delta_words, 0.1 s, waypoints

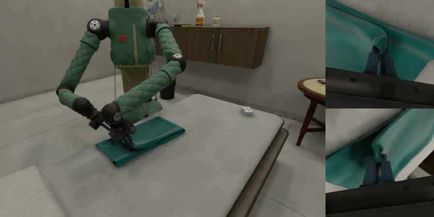R -289 544 850, 66 75 3, 61 -56 56, 8. L -175 545 727, 23 94 26, -70 34 -63, 8. Camera 614, -1 44 90, 100 2 0

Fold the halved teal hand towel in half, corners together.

R left 20 down 15 near 17 tipaway 1 tipright 1 close 3 L left 19 down 17 near 17 cw 1 close 3
